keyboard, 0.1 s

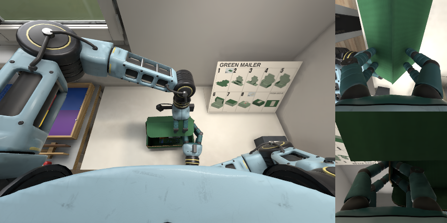R 115 562 211, 7 -3 100, -100 -6 7, 0, tips 19 -8 130, 19 5 130, -19 6 130, -19 -6 130. L 50 514 213, 1 99 -17, -2 17 99, 60, tips 19 37 131, 19 -39 131, -19 -38 131, -19 37 131. Base. Head 0 62. Camera 1473, 0 88 47, 100 0 0

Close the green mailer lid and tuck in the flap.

R> thumb 0 -7 3 index 0 8 4 middle 0 9 4 ring 0 -9 5 L> x2
